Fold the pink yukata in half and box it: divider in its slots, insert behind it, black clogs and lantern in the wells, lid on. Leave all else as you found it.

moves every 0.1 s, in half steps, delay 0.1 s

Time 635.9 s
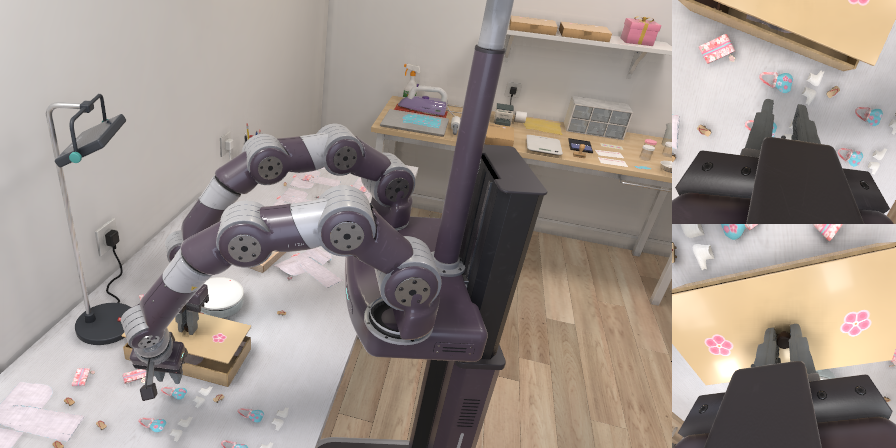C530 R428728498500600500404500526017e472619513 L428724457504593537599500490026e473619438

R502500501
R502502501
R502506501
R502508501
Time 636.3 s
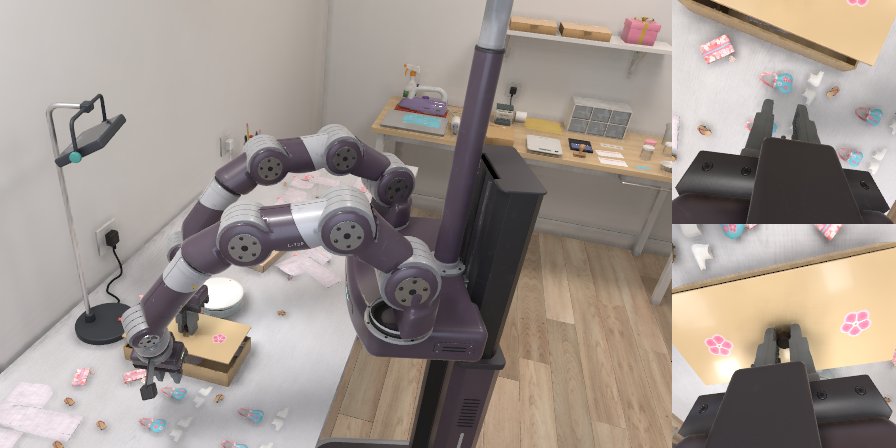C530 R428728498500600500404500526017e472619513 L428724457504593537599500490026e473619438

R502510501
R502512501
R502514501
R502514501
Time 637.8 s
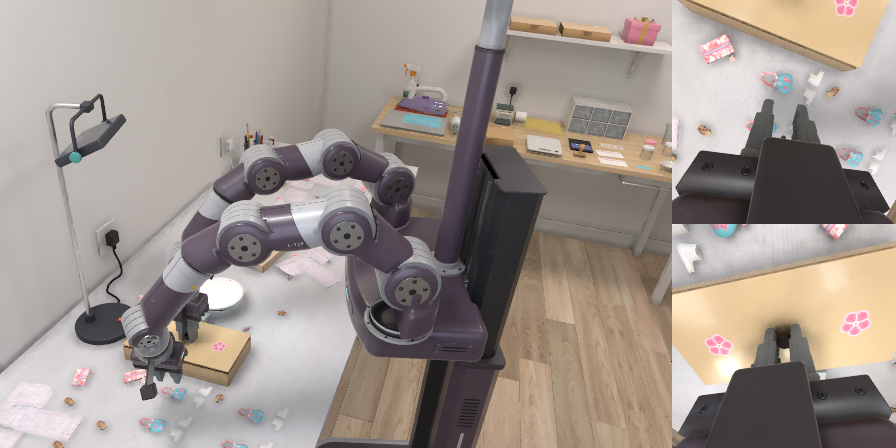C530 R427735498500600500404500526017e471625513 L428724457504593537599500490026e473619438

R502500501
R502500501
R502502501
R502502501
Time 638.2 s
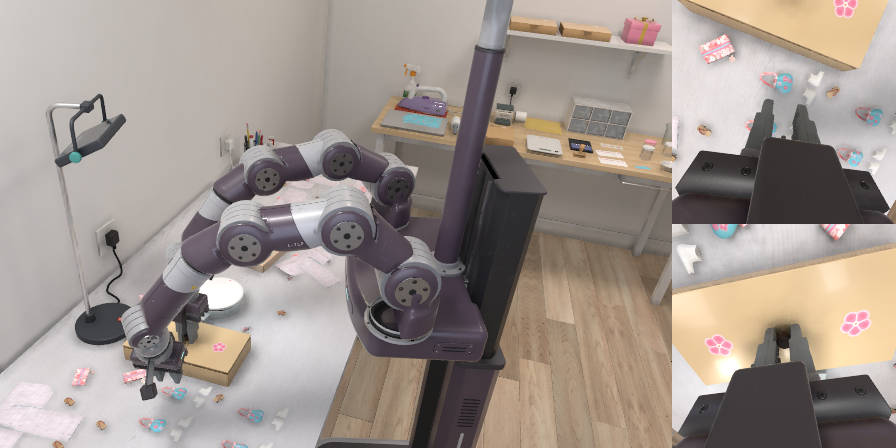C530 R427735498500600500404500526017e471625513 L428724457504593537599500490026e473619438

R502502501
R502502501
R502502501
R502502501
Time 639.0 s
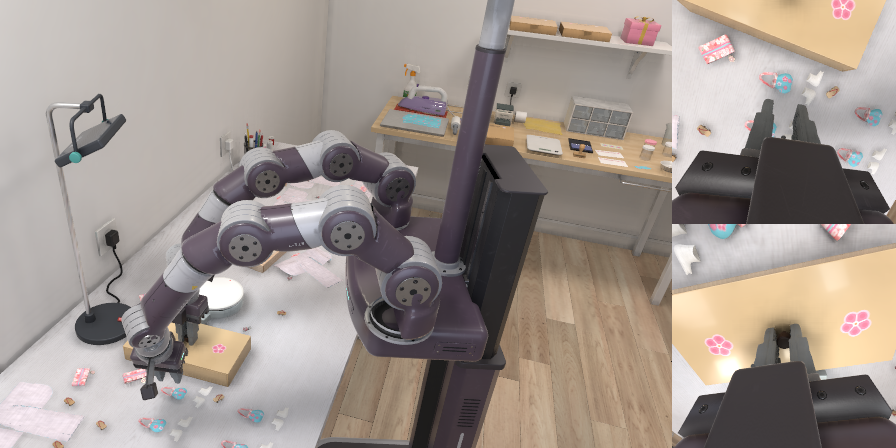C530 R427736498500600500404500526017e471627513 L428724457504593537599500490026e473619438

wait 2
R502504501
R502502501
R502498501
hold
R502496501
hold
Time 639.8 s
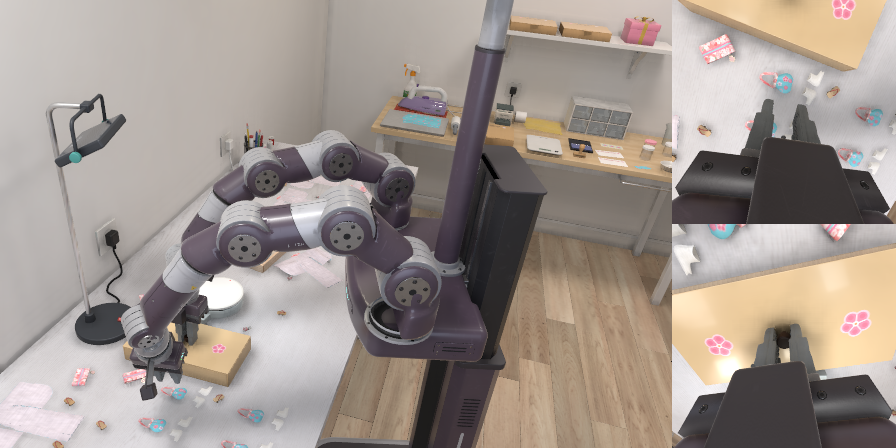C530 R427736498500600500404500526017e471626513 L428724457504593537599500490026e473619438

hold
hold
R503494499
R503492499
R502492501
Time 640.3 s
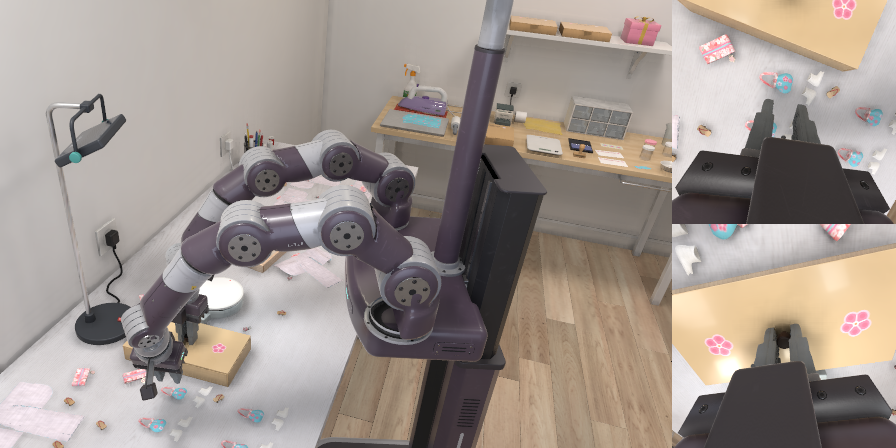C530 R427736498500600500404500527017e471626513 L428724457504593537599500490026e473619438

R502494501
hold
hold
R503502502
R503504502
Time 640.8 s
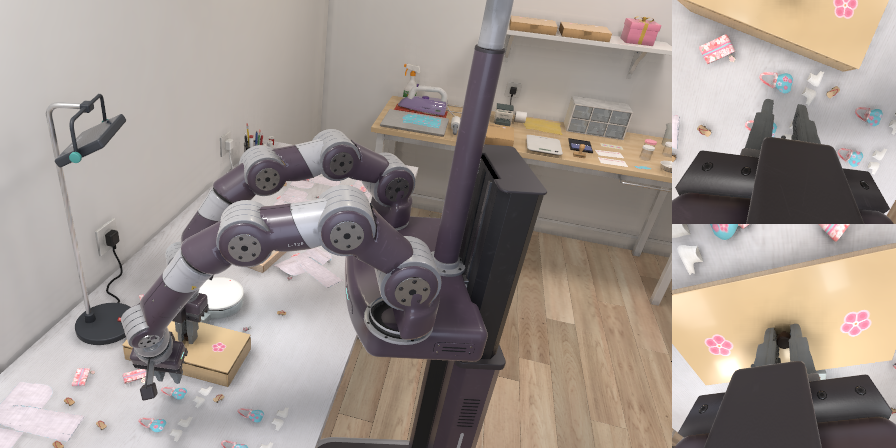C530 R427735498500600500404500526017e471625513 L428724457504593537599500490026e473619438

R502504501
R500502500
R502502501
R502504501
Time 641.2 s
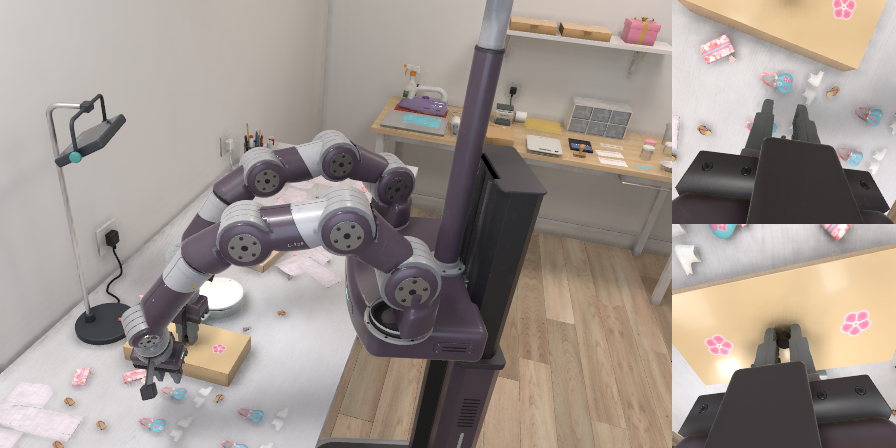C530 R427736498500600500404500526017e471626513 L428724457504593537599500490026e473619438

R502506501
R502510501
hold
R503514502
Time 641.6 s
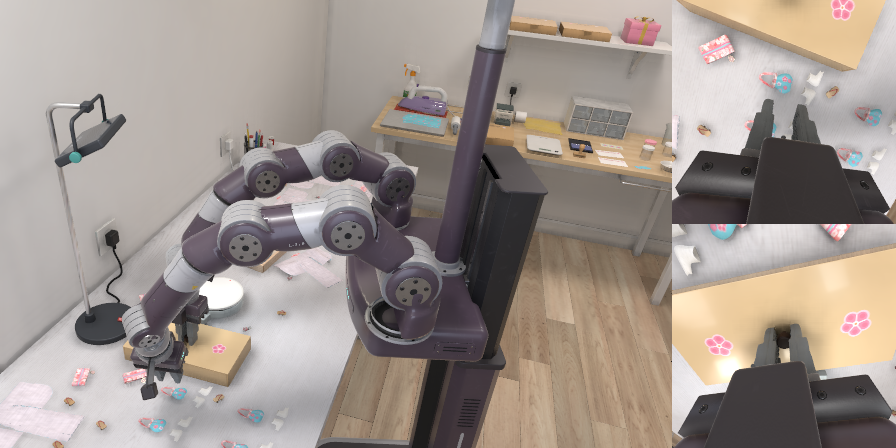C530 R427736498500600500404500527017e471627513 L428724457504593537599500490026e473619438

hold
R502516501
hold
hold
R502514501
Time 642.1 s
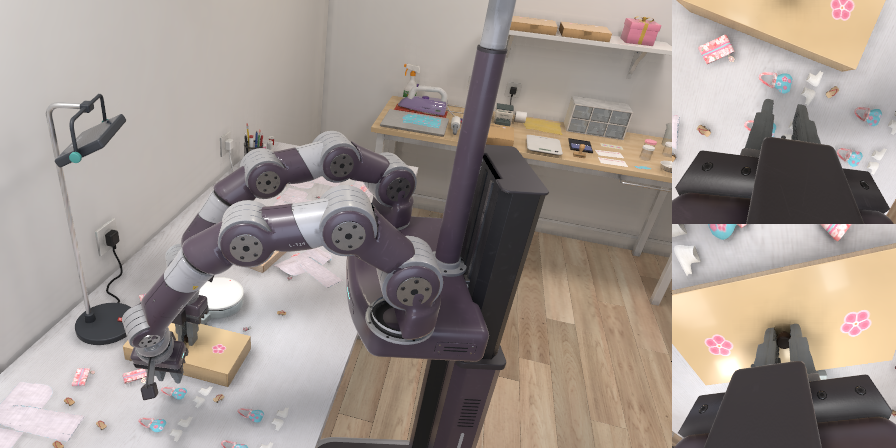C530 R427736498500600500404500526017e471627513 L428724457504593537599500490026e473619438

R503512502
R503508502
R503504502
R503502502
R503498502
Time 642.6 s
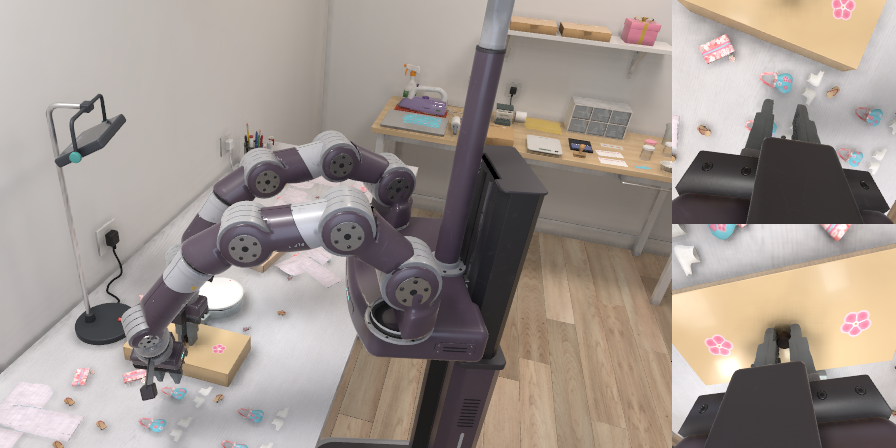C530 R427736498500600500404500526017e471627513 L428724457504593537599500490026e473619438

R503496502
hold
hold
R502496501
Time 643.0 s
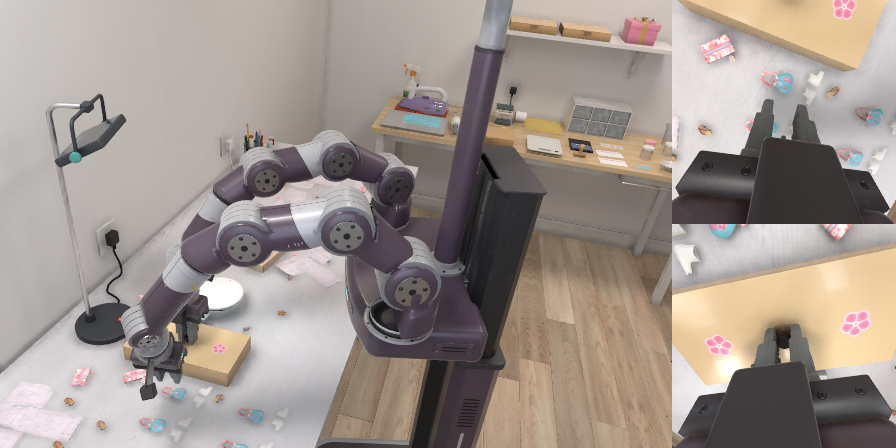C530 R427736498500600500404500526017e471626513 L428724457504593537599500490026e473619438

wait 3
R502500501
R502502501
hold
R502500501
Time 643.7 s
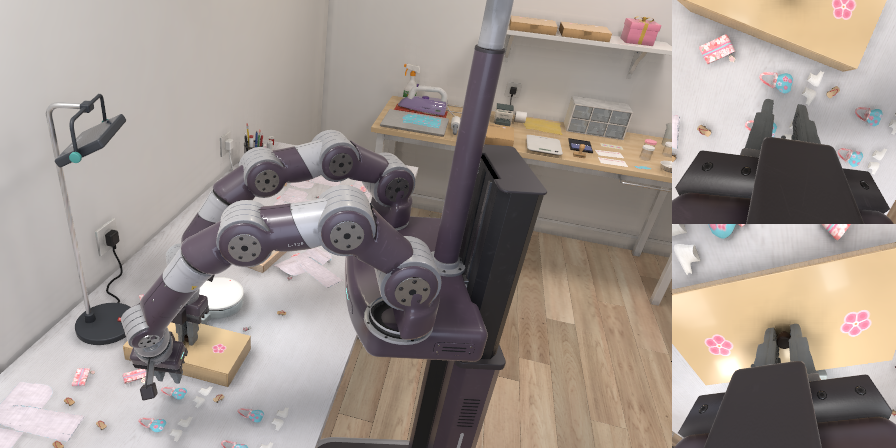C530 R427736498500600500404500526017e471626513 L428724457504593537599500490026e473619438

hold
hold
R502500501500500500517
hold
hold
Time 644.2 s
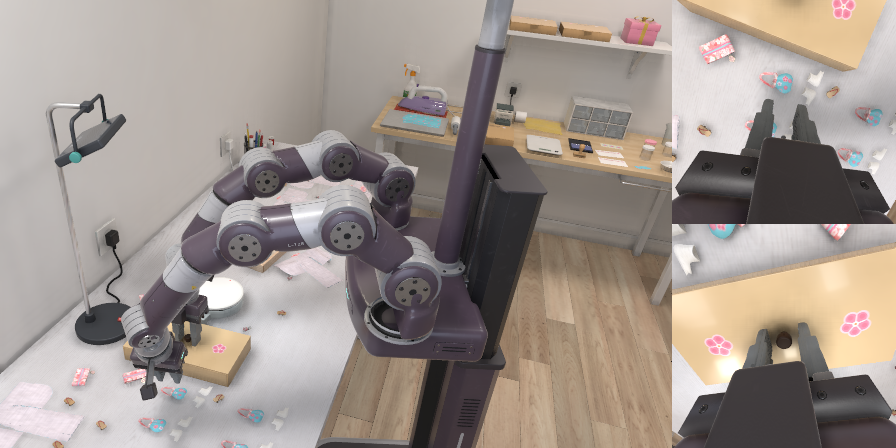C530 R427736498500600500404500526034e471626513 L428724457504593537599500490026e473619438

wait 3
R503492502500500500504 L503496499500500500505
R503482502500500500513 L503492495500500500515
R502466501 L505488491
R502456501500500500508 L506486490500500500509
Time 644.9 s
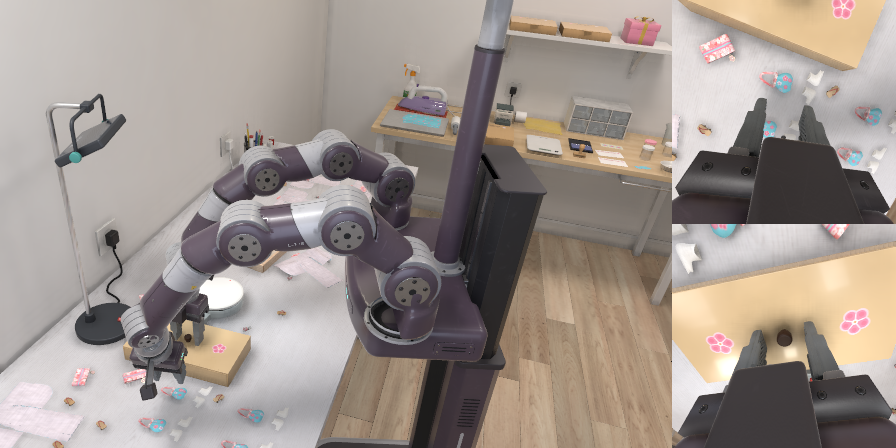C530 R427735498500600500404500526047e471625513 L428723456504593537599500490041e473618438

R500454500 L507484488
R502460501500500500507 L507482488500500500508
R506466506 L507482485
R509470515500500500508 L508482484500500500508
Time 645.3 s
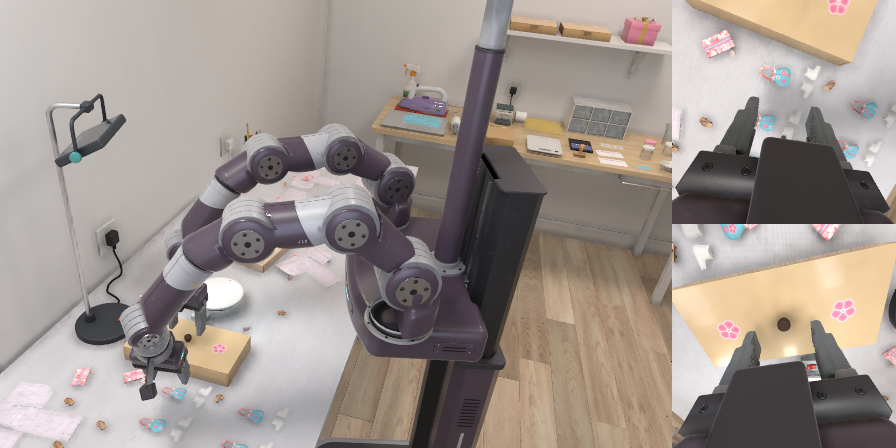C530 R427726498500600500404500526061e473618514 L429720454504593537599500490058e474616437

R515470526 L509480482
R521468534500500500507 L508478479500500500509
R526468542 L509476477
R527470547500500500507 L509476477500500500507
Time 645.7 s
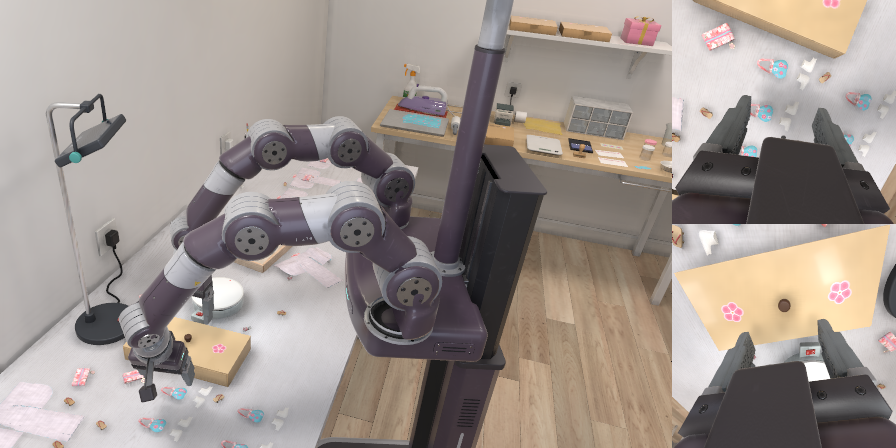C530 R430720503499600500404499527076e475610517 L430716449503593538599500490075e476612434

R530474551 L507476476
R531476552501500498505 L509476477498500499507
R531478552 L509476477
R530478551501500498504 L506478478500500500504
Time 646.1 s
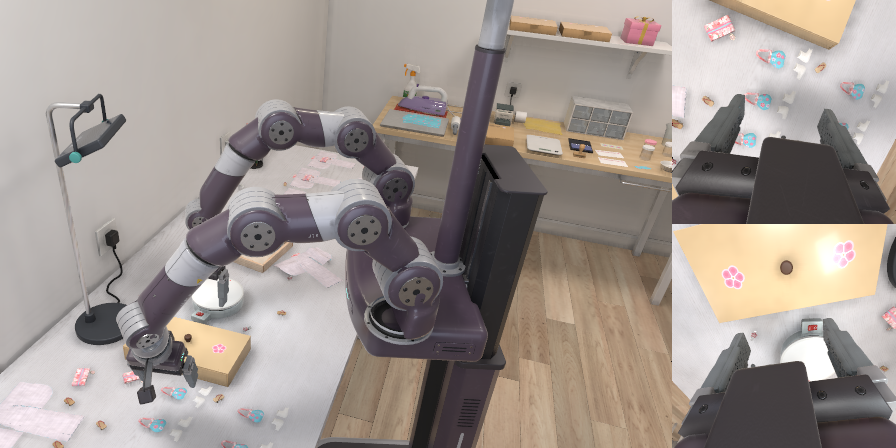C530 R436714513499600499404499526088e478602523 L432711444504593537599500490089e478608431

R528482546 L506480483
R524484538 L506484487
R518488528 L506488490
R513494517 L504492493
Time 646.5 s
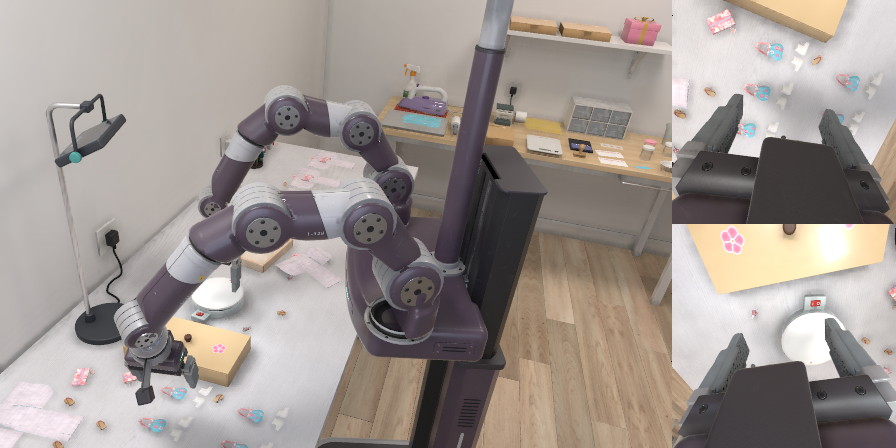C530 R441710523500600500404500526092e482596529 L433707440503593537600500490093e479606429

R506496509
hold
hold
hold
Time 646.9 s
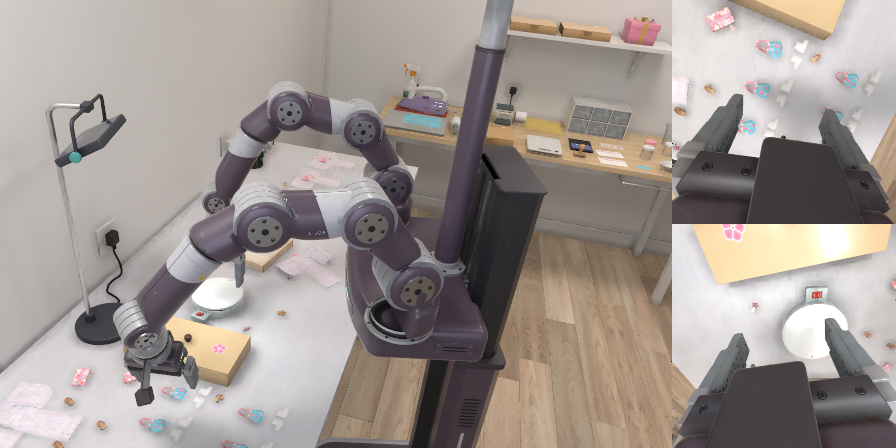C530 R443709525500600500404500526092e482595530 L433707439504593537599500490093e480605429

hold
hold
L503498502
L502498504
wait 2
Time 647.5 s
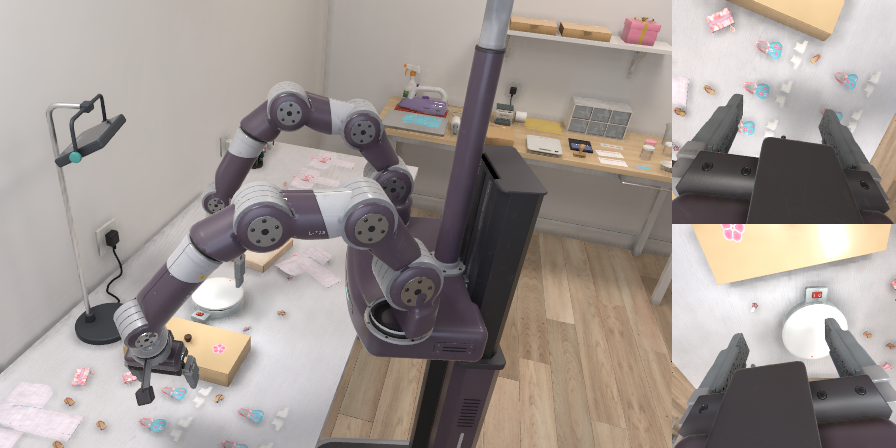C530 R443709525500600500404500526092e482595530 L433707440504593537599500490093e480605429

hold
hold
hold
hold
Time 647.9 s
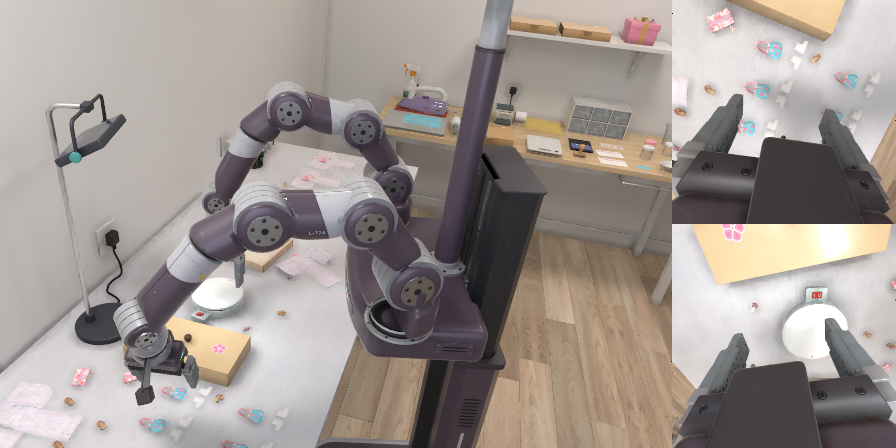C530 R443709525500600500404500526092e482595530 L433707440504593537599500490093e480605429

hold
hold
hold
hold
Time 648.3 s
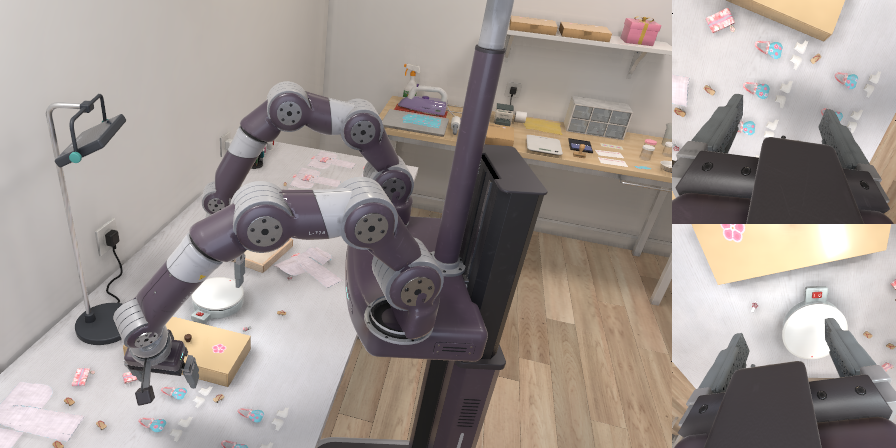C530 R443709525500600500404500526092e482595530 L433707440504593537599500490093e480605429

done
